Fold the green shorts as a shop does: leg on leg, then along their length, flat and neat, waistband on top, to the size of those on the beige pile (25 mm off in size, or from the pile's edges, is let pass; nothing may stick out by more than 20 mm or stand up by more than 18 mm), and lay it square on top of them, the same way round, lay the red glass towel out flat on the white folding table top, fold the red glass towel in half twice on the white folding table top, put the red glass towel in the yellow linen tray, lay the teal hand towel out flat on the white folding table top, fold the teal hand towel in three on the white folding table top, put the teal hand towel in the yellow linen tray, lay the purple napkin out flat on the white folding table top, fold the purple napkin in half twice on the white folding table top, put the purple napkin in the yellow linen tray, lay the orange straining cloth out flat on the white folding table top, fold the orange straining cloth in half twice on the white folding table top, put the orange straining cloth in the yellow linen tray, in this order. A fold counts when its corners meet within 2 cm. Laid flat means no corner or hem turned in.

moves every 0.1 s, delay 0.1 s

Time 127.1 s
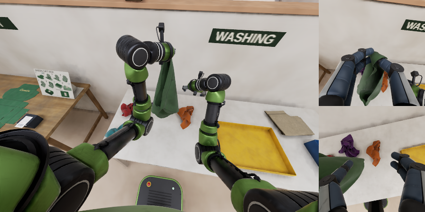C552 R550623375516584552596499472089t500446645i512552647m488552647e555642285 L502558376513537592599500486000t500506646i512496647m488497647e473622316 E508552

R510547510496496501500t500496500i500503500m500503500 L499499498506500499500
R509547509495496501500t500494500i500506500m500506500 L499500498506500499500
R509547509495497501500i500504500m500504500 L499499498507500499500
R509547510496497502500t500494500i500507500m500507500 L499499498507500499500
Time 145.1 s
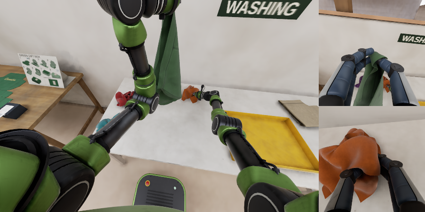C552 R588689431510567574599499487000t500494646i512506648m488503646e577619310 L505519377513514598599500487000t500506646i512496647m488497647e484597330 E508552

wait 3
Rt500518491i500484493m500491496
Rt500504497i500497498m500504500
Rt500474502i500527502m500531504
Rt500454501i500542501m500549502
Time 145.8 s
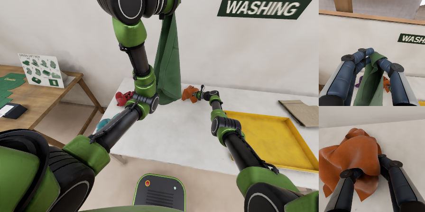C552 R587689431510567574599499487000t500493646i512506648m488503646e577621309 L505519377513514598599500487000t500506646i512496647m488497647e484597330 E508552

Rt500454501i500550499
Rt500464497m500534497
Rt500483497
hold
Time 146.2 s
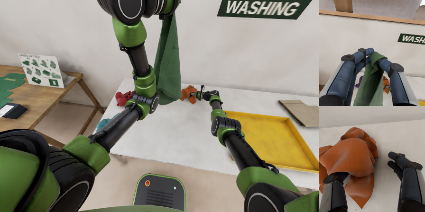C552 R587689431510567574599499487084t500448648i512551649m488549649e577621309 L505519377513514598599500487000t500506646i512496647m488497647e484597330 E508552

Ri500503499
hold
hold
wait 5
R498491492
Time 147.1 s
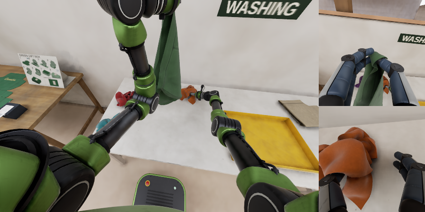C552 R587689431510567574599499487101t500441646i512558647m488558647e577621309 L505519377513514598599500487000t500506646i512496647m488497647e484597330 E508552

R496484486
R494476477
R492468471
R491465467
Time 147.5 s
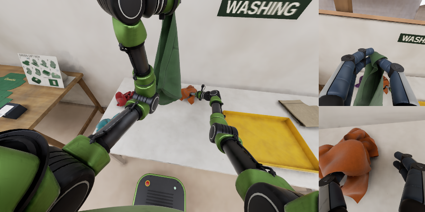C552 R587685427510567574599499487101t500441646i512559647m488558647e575630301 L505519377513514598599500487000t500506646i512496647m488497647e484597330 E508552

R490464465501500500500
R489465465502499500500t500505500i500496500m500496500
R488467465503498500500t500503500i500497500m500497500 L499499500500499500500
R487468464504498500500t500507501i500495501m500494501 L499499501
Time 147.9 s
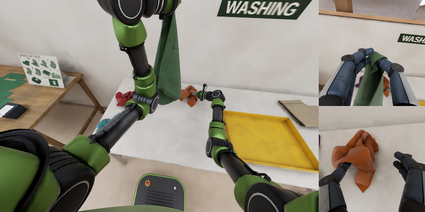C552 R584673416510566574599499487100t500441646i512558647m488558647e571642289 L505519377513514598599500487000t500506646i512496647m488497647e484597331 E508552

R487469463505497500500t500516501i500487501m500487501 L499499502500498500500
R486470462506497500500t500503500i500497500m500497500 L499500504
R485471462506497500500t500509500i500492500m500492500 L500500506500498500500
R484472462506497500500t500494499i500503499m500504499 L500500508500498500500
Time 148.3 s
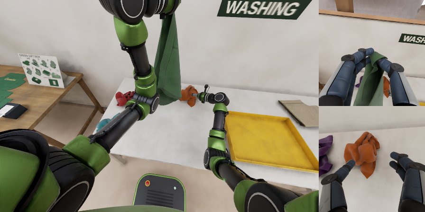C552 R579662403508562578599500490078t500453647i512549648m488548647e568649277 L505519378511514598599500488000t500506646i512496647m488497647e484597330 E508552

R484473462505497500500t500497499i500501499m500501499 L500500509
R483474462505496499500 L500500510501498499500
R482474462505496499500t500499500 L500501511501498499500
R481474462506496500500t500506500i500496500m500496500 L500501512501498500500
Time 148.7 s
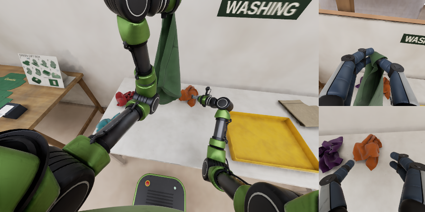C552 R574652390505557582600500493084t500449646i512550647m488550646e565654267 L505520382509514599600500491000t500506646i512496647m488497647e484597330 E508552

R480474462506497500500t500503500m500497500 L500501513500498500500
R480473463506497500500t500507499i500494500m500494500 L500501513500498500500
R479472465506497500500t500516499i500486500m500486500 L500501514500498500500
R477471467506496500500t500504500i500497500m500496500 L500502515500498500500
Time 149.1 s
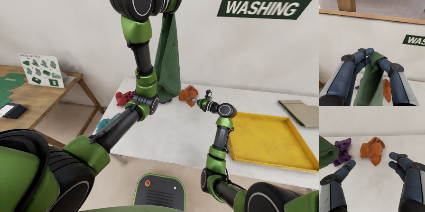C552 R567643377502551586600500497076t500453646i512546647m488547646e562658256 L506521387507514599600500493000t500506646i512496647m488497647e484598330 E508552

R475470470507496500500t500512499i500490499m500490499 L500502516501498500500
R474468474507495500500t500495500i500502500m500502500 L500502516501497499500
R472467478507495500500t500499500i500498500m500499500 L500501516501497499500
R468468482505495500500 L500501515500497500500
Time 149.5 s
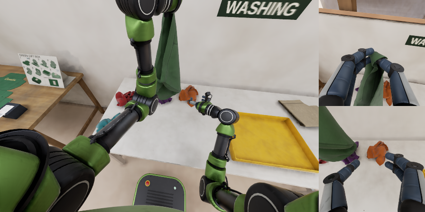C553 R561633363498544590600500502057t500464645i512538646m488537646e562660246 L508522389504514599600500496000t500506646i512496647m488497647e485600327 E508552

R465469486505495500500t500503500i500496500m500496500 L500502514500497500500
R462470489504494500500t500509499i500494500m500494500 L500502514500497500500
R461471491504494501500t500503500i500497500m500497500 L500503514500497500500
R459473492503494501500t500504500i500496500m500496500 L500503513501497500500
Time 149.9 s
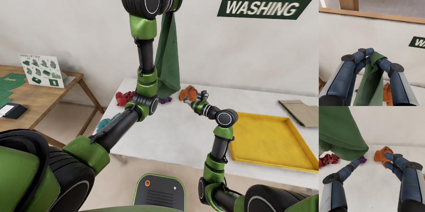C553 R550622358493539592600500508056t500463645i512536646m488536646e561660246 L508523395500514599600500500000t500506646i512496647m488497647e485600327 E508552

R458475494503495501500t500513497i500489498m500489498 L500503512501497500500
R457475495504495500500t500502500i500499500m500499500 L500502512501497500500
R457476497504495500500t500511498i500491499m500492499 L500502512500497500500
R457477498503495500500t500498502i500499501m500499501 L500503512
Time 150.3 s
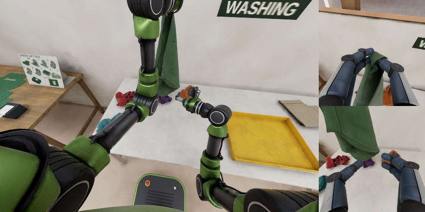C552 R533613359487535593599500514038t500473644i512529646m488529645e556659254 L506524404497514599600500503000t500506646i512496647m488497647e483600330 E508552

R458478500503495501500t500506500i500495500m500495500 L500503511500498500500
R464482500503496501500t500498502i500499501m500499501 L500502509501498500500
R472486501t500506499i500495499m500495499 L500501506501498499500
R484492500t500498501i500500501m500500501 L501500503
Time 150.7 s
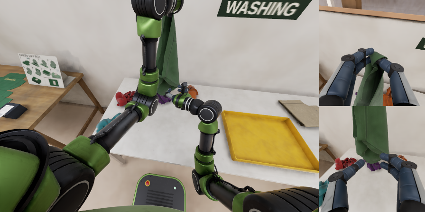C552 R519605360482532593598500519034t500475645i512526646m488526646e553657260 L506525408494514599600500506000t500506646i512496647m488497647e483600330 E508552

R492496499501499500500i500501500
R498499499t500496501 L500498499500500500500
hold
hold
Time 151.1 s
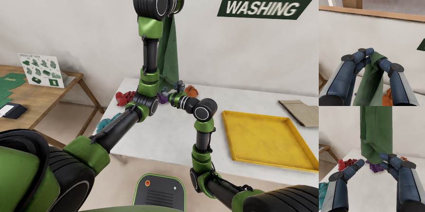C552 R514603360481530593598500521035t500474646i512526647m488526647e551656262 L507526409493514599600500507000t500506646i512496647m488497647e483600330 E508552

L499499498
hold
R500500499
R501501500 L500499497
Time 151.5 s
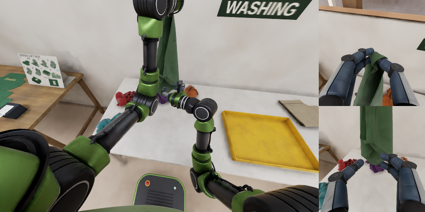C552 R514603360480530593598500521036t500473646i512526646m488526647e551656262 L507526409493514599600500507000t500506646i512496647m488497647e483600330 E508552

hold
hold
hold
hold
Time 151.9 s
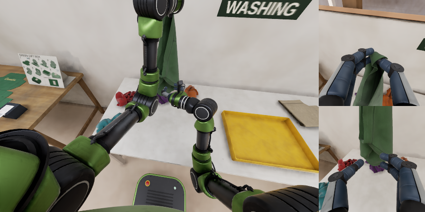C552 R515604360480530593598500521036t500473646i512526646m488526647e551656262 L507526409493514599600500507000t500506646i512496647m488497647e483600330 E508552

hold
hold
hold
hold
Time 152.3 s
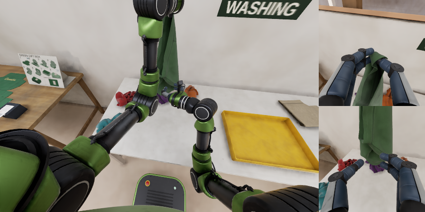C552 R515604360480530593598500521036t500473646i512526646m488526647e551657262 L507526409493514599600500507000t500506646i512496647m488497647e483600330 E508552

hold
hold
hold
hold
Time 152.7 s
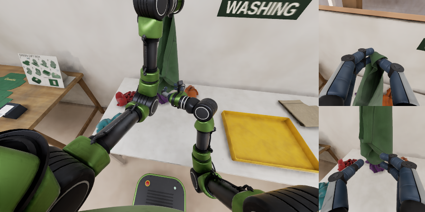C552 R515604360480530593598500521036t500473646i512526646m488526647e551657262 L507526409493514599600500507000t500506646i512496647m488497647e483600330 E508552

hold
hold
hold
hold
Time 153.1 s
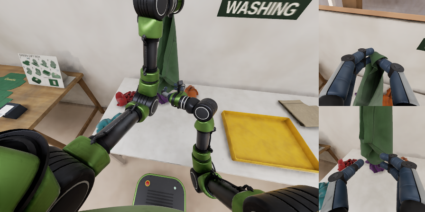C552 R515604360480530593598500521036t500473646i512526646m488526647e551657262 L507526409493514599600500507000t500506646i512496647m488497647e483600330 E508552

hold
hold
hold
hold
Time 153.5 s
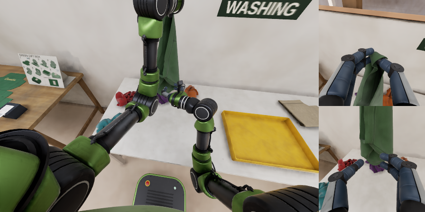C552 R515604360480530593598500521036t500473646i512526646m488526647e551657262 L507526409493514599600500507000t500506646i512496647m488497647e483600330 E508552

hold
hold
hold
hold
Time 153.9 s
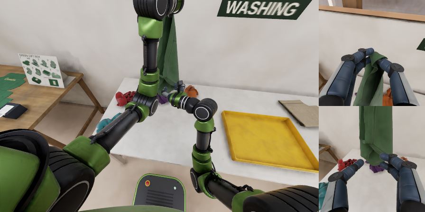C552 R515604360480530593598500521036t500473646i512526646m488526647e551657262 L507526409493514599600500507000t500506646i512496647m488497647e483600330 E508552

hold
hold
hold
hold
hold
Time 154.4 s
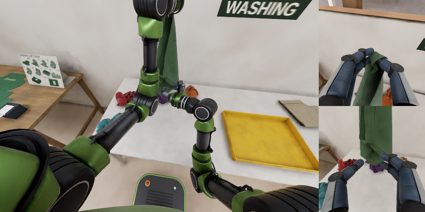C552 R515604360480530593598500521036t500473646i512526646m488526647e551657262 L507526409493514599600500507000t500506646i512496647m488497647e483600330 E508552

hold
hold
hold
hold
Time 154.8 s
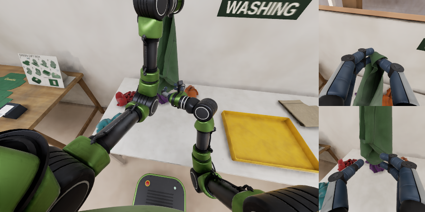C552 R515604360480530593598500521036t500473646i512526646m488526647e551657262 L507526409493514599600500507000t500506646i512496647m488497647e483600330 E508552

hold
hold
hold
hold
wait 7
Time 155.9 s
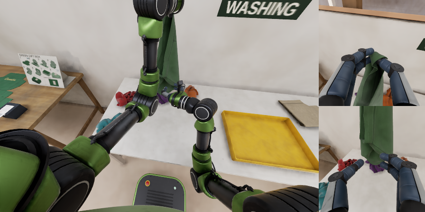C552 R515604360480530593598500521036t500473646i512526646m488526647e551657262 L507526409493514599600500507000t500506646i512496647m488497647e483600330 E508552

hold
hold
hold
hold
